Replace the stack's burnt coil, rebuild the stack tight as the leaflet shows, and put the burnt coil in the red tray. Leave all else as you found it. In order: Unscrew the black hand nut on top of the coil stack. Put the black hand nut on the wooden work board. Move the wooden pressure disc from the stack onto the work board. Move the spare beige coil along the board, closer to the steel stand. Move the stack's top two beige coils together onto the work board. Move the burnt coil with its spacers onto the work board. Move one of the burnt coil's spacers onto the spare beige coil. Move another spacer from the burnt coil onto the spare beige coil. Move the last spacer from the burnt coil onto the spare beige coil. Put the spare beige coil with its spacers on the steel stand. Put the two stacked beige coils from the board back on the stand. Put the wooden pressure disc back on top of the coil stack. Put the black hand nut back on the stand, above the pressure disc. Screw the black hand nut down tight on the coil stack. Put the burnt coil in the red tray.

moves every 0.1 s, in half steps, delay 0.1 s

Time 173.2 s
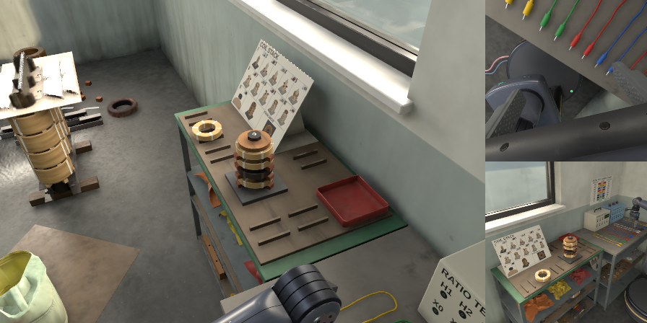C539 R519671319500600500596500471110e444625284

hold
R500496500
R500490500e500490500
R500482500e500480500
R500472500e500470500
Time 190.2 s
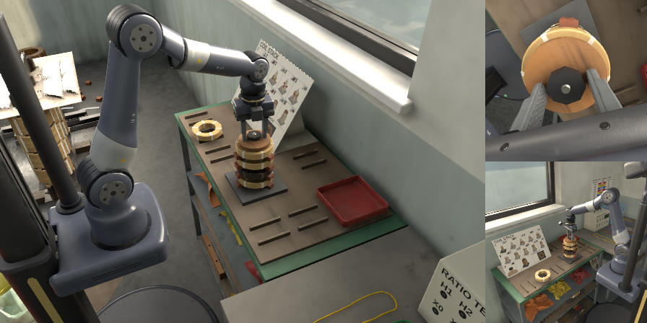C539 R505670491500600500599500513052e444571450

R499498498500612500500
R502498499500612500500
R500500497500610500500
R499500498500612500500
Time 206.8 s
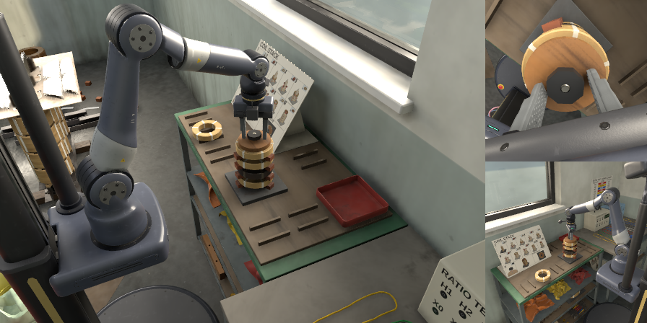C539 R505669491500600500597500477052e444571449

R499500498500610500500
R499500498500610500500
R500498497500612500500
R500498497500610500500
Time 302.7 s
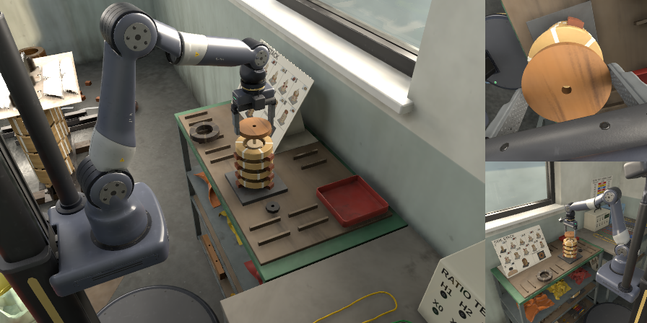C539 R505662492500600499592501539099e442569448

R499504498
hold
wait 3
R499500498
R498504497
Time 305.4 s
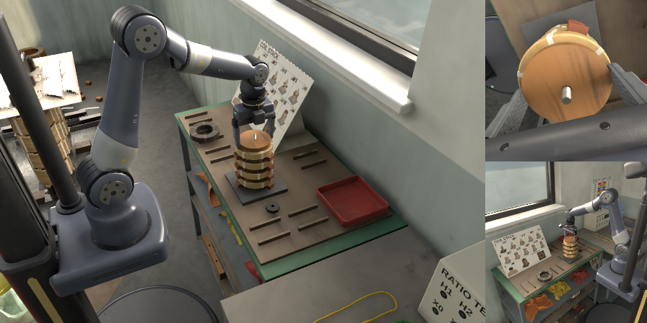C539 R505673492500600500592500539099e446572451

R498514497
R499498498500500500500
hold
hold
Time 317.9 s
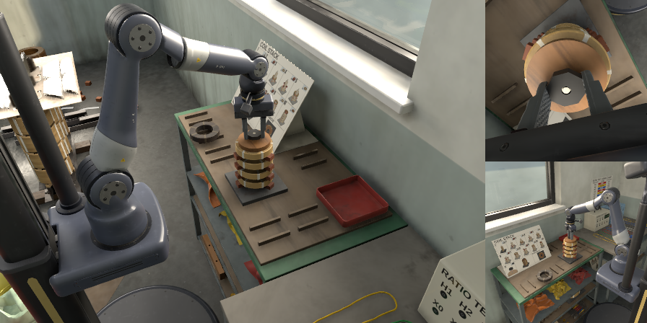C539 R505669491501600500400501504040e443570449

R499500498500604500500
R499500498500564500500
R499500498500524500514
R500500497500504500512
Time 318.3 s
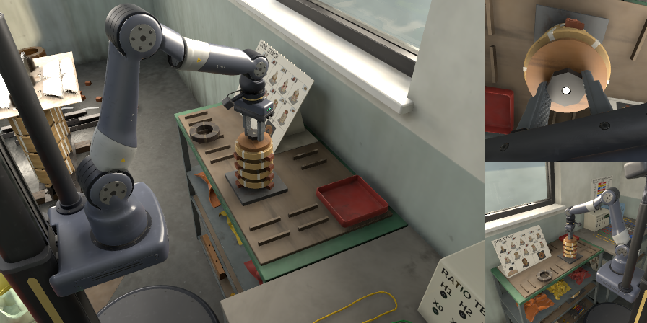C539 R505669491500600499425501567040e444571450

hold
hold
R499498498500492500500
R499498498500454500500
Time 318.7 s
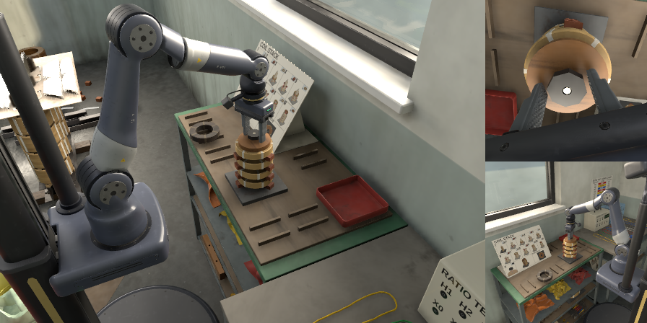C539 R505669491500600499427501568052e444571450

R499498498501412502500
R499498498501394502500
R500498500502390499500
R500500500502390499500
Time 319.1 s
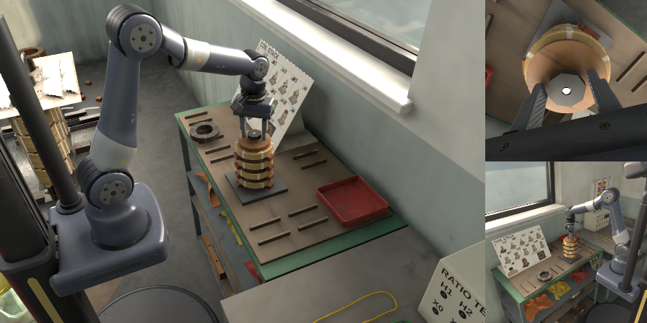C539 R505669491500600499402500520052e444571450

R499500498500388500500
R499500498500390500500
R499498498500388500500
R499498498500388500500
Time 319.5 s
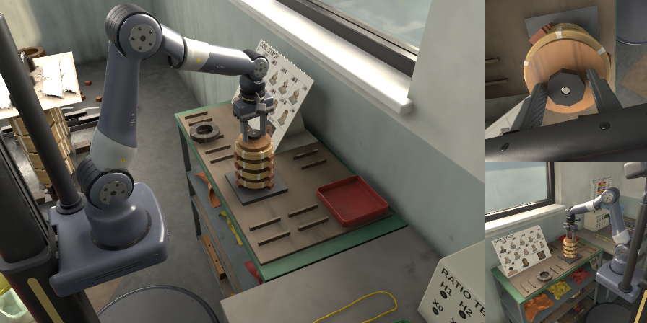C539 R505669491501600500419501441052e444570449

R499498498500390500500
R499498498500390500500
R500500497500388500500
R500500497500388500500
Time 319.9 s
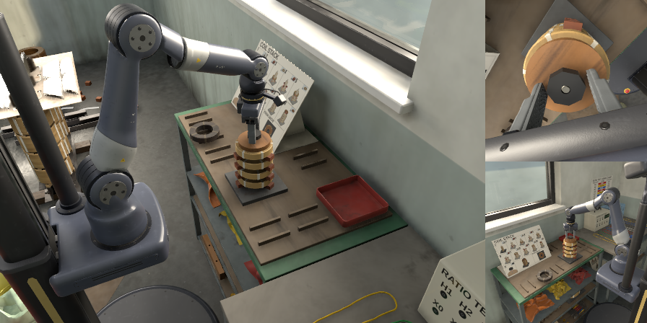C539 R505669491501600500489500401052e443570449

R499500498500388500500
R499498498500390500500
R499498498500388500500
R499498498500390500500
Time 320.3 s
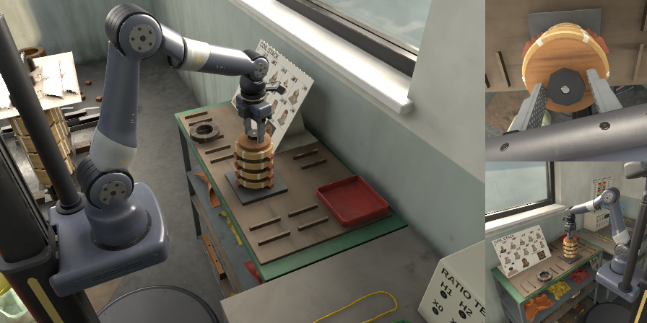C539 R505669491500600500567500426052e444570449

R499500498500390500500
R499500498500390500500
R499498498500388500500
R499498498500390500500
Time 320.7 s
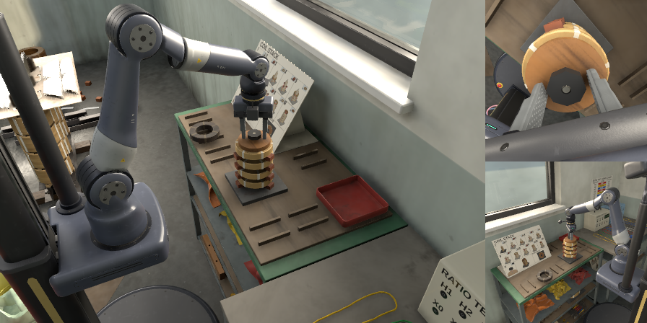C539 R505669491500600500600500500052e444571449

R500500497500390500500
R500500497500392500500
R499498498500388500500
R499498498500386500500
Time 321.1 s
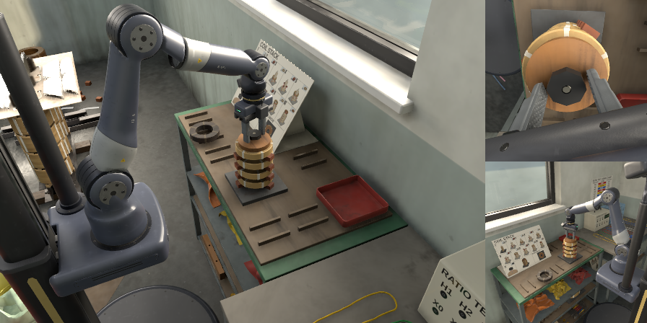C539 R505669491499600500568501573052e444571450

R499498498502388499500
R499500498502390499500
R499500498500398500500
R500498497500438500500
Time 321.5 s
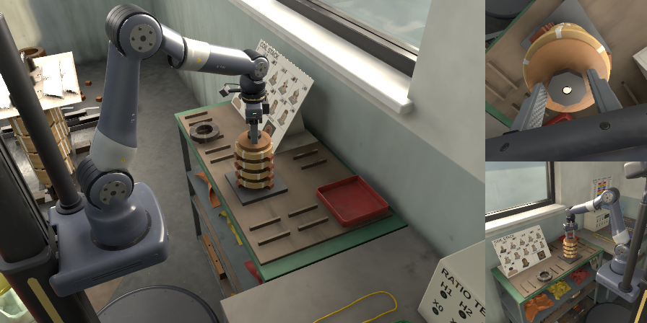C539 R505669491500600500489500599052e444571450

R500498497500478500500
hold
hold
R499500498500500500478
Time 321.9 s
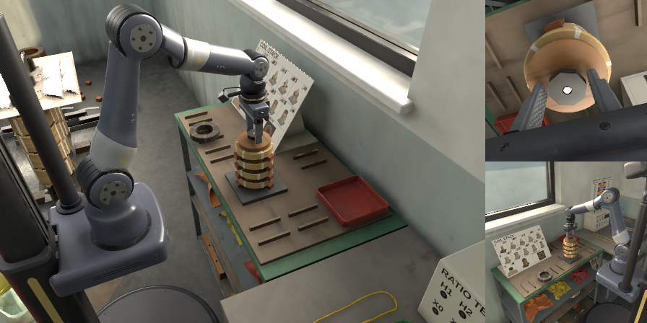C539 R505669491500600499462501593052e444571450

hold
hold
hold
R500498497500508500500
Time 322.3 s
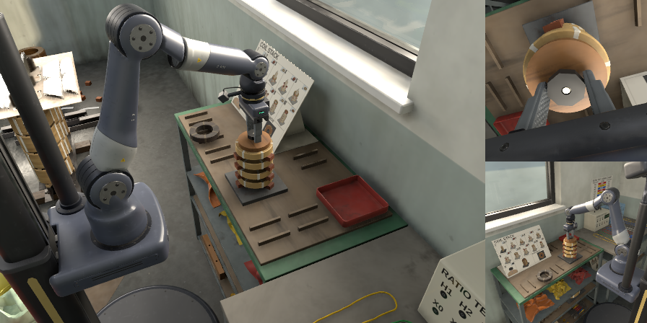C539 R505669491500600499462501592043e444571450

R500498497500548500500
R500498497500588500500
R500498497500606500500
R500498497500612500500
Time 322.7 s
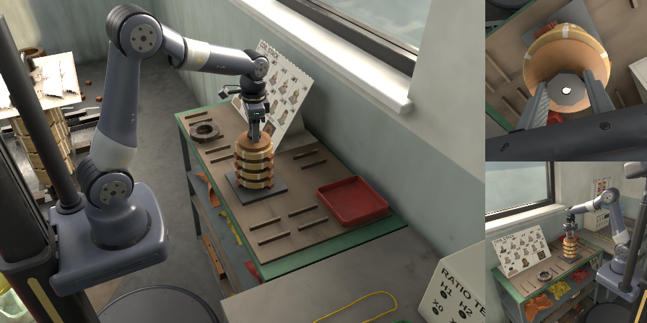C539 R505669491500600500494500600043e444571450

R500498497500614500500
R499498496500612500500
R499498496500612500500
R499498496500614500500
